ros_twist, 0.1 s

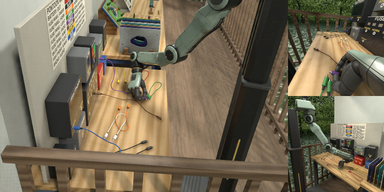R 429 -140 5, -47 11 -88, 24 97 0, 0, tips 22 41 128, 25 68 130, 8 53 78, -14 50 69. Base. Camera 80 1264 964, 20 -82 -54, -96 -28 6

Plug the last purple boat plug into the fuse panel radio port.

twist: {linear: {x: 0.016, y: 0.009, z: 0.091}, angular: {x: -0.08, y: 0.05, z: -0.93}}
gripper: {position: 0.000}
thumb: {thumb_x: 0.000, thumb_y: 0.000, thumb_z: 0.000}
index: {index_x: 0.000, index_y: 0.000, index_z: 0.000}
middle: {middle_x: 0.000, middle_y: 0.000, middle_z: 0.000}
ring: {ring_x: 0.000, ring_y: 0.000, ring_z: 0.000}
cmd_vel: {linear: {x: 0.000, y: 0.000}, angular: {z: 0.00}}
